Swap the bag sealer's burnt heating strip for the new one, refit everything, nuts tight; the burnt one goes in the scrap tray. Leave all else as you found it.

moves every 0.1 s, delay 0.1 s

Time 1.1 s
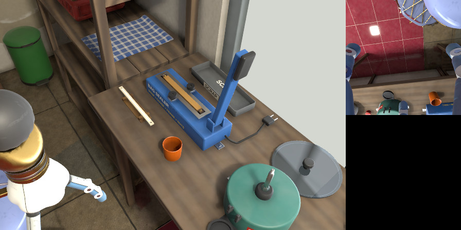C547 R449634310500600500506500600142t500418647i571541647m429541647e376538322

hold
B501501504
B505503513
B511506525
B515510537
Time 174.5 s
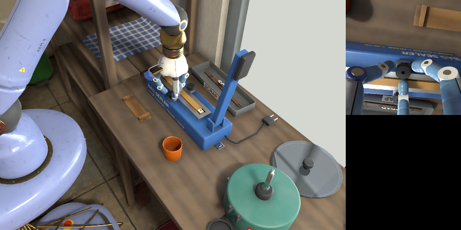C547 R501668429500600500469500595033t500475647i521512646m479513647e453557384

R500500500500442499500
R500500500501441500500
R500500499501442500500
R500500499501442499500
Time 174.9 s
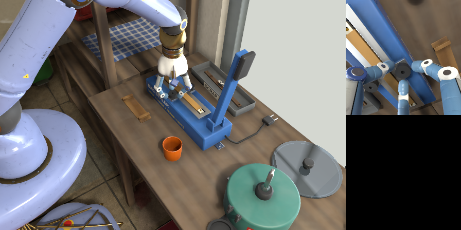C547 R501668429500600500406500535033t500475647i521512646m479513647e458559379

R499500500501441499500
R500500500501441499500
R500500500501445499500
R500500500501466500500
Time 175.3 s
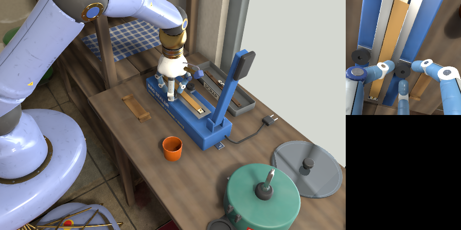C547 R501668429500600500414500449033t500475647i521512646m479513647e462562372

R500500500500489500500
hold
hold
R500501500t500503500i499499501m502498500
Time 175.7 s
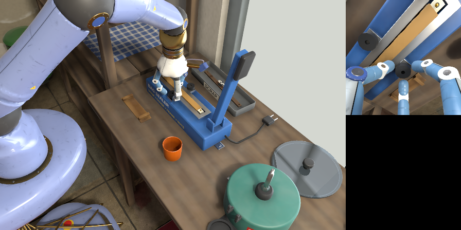C547 R501669429500600500434500425033t500475647i521512646m479513647e464563370

R500503500t500509500i494497501m507496500
Rt500503500i499500500m502499500
R500501500500504500500t500506498i492496497m507496497
R499500500500525500500t500509495i488493494m511493494
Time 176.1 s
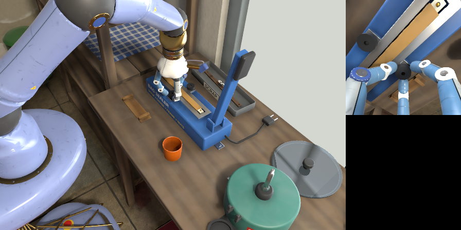C547 R501669429500600500433500425025t500480647i518510647m483510647e464564370

R499500500499547501500t500507497i492495496m508495496
R500500500499557501500t500508497i491496496m508495497
R500499499499559501500t500509496i490495495m509495496
R500499499500559501500t500510495i488494494m510493494
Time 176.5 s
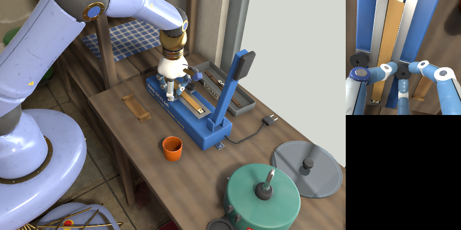C547 R501670429500600500403500475021t500481646i516509646m485509645e461561375

R499500500499558501500t500512495i487493493m513493493
R499500500499558501500t500512495i486493493m513492493
R499499500499559501500i487493493
R499499499499559501500
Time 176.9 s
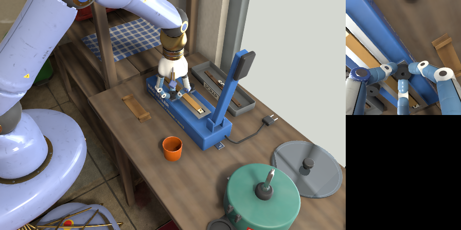C547 R501669429500600500420500560021t500481646i516509645m485509645e457559381

R499499500499558501500
R499499500499559501500
R499499500499559500500
R499499500499559500500
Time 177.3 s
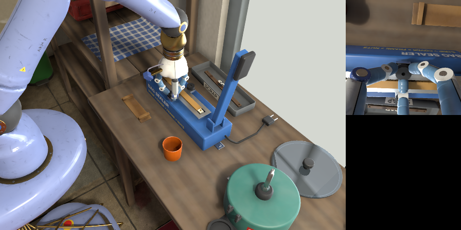C547 R501669429500600500498500600021t500481646i516509645m484509645e452557387

R499499500499559501500
R499499500499558501500
R499499500499559500500
R499499500500559500500
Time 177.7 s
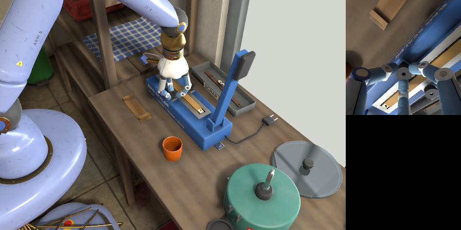C547 R501669429500600500577500564021t500482646i516510646m485509645e448557393

R500499500500559500500i487491493
R500499500499558501500
R500499500499559501500
R500499500499559500500
